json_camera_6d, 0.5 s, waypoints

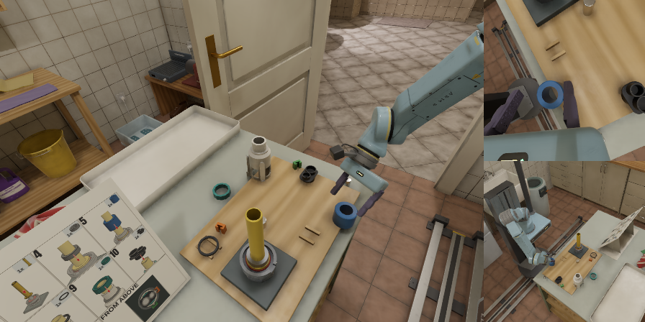R 239 77 631, -50 82 28, -53 -55 65, 69. Camera 603, -9 -73 -68
{"arm": {"position": [0.239, 0.077, 0.631], "rotation": [-0.680, -0.176, -0.711, -0.533, -0.547, 0.646], "gripper": 0.069}}

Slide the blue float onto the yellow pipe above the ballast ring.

{"arm": {"position": [0.252, 0.118, 0.668], "rotation": [-0.687, -0.173, -0.706, -0.532, -0.542, 0.650], "gripper": 0.069}}
